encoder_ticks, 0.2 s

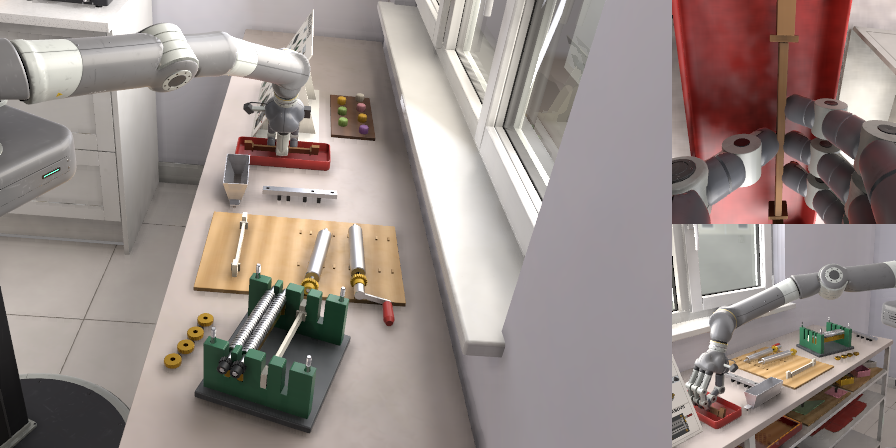R joints -69 89 35 28 -36 58 -58, 182 842 37, -20 35 -91, -44 80 41, 1, tips 0 -16 175, 30 8 177, 0 9 178, -30 9 177. Torso joints 781. Base. Camera 961 -597 858, -32 78 -54, 89 44 10
1267,3056,2443,2364,1638,2711,1390,1,0,-16,175,30,8,177,0,9,178,-30,9,177,781,0,0,2048

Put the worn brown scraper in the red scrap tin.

1260,3071,2443,2338,1638,2719,1381,0,0,-9,172,30,2,175,0,4,176,-30,3,175,781,0,0,2048
